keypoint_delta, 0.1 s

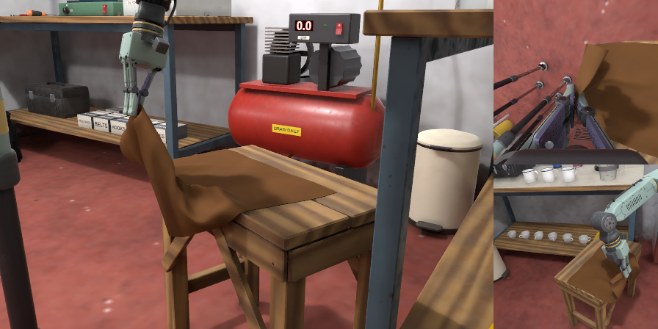R -232 177 962, -17 94 -29, 77 31 55, 2. Camera 808, 0 30 96, 100 0 0

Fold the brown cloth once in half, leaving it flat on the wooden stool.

R533467526510505506518504512
